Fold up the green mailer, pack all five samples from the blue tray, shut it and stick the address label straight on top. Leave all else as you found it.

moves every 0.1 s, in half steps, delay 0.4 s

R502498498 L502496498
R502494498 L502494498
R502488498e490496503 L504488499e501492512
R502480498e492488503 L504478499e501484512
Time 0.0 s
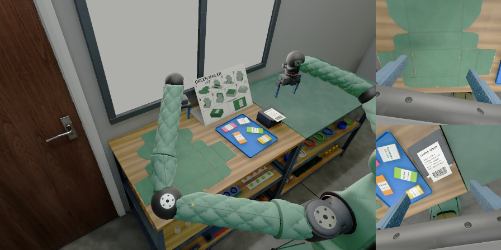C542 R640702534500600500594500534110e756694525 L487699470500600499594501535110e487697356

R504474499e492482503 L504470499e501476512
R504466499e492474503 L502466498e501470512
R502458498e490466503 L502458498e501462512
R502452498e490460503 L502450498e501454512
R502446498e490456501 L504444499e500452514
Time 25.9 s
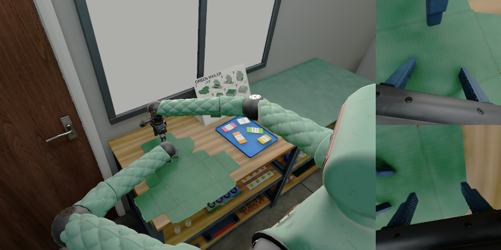C542 R460753491503600496443505582080e579671460 L474760465494582557600500510080e419683326

R504510497
R506508497
R509508493
R511506489
R514506486
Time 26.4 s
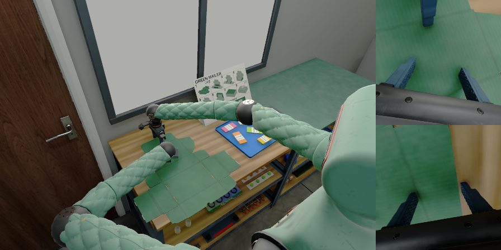C542 R457761495502600497443504582080e573674457 L474760465494582557600500510080e419683326

R512506487
R512500487
R510494487
R510482487
R510470487
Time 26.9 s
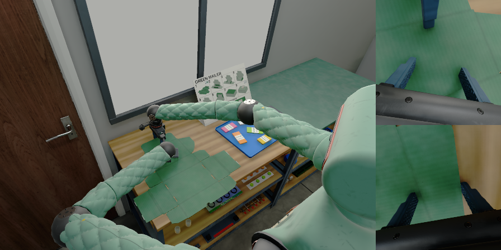C542 R458761494502600497443504582081e575674458 L474760465494582557600500510080e419683326

R512464483
R512466481
R500488496
R488514513
R488528517
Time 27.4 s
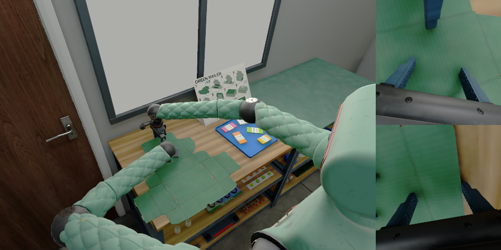C542 R459758493502600498443503582081e578673460 L474760465494582556600500510080e418683326

R493526511
R500518502
R507510493e481508488
R514502488
R514496486
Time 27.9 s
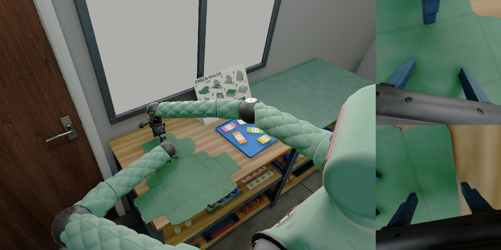C542 R458758494503600496443505582080e575673458 L474760465494582557600500510080e419683326

R509484489496500498500
R509472489491500493500
R512464485487500492500
R515460480487498492500
R517462476487498490500
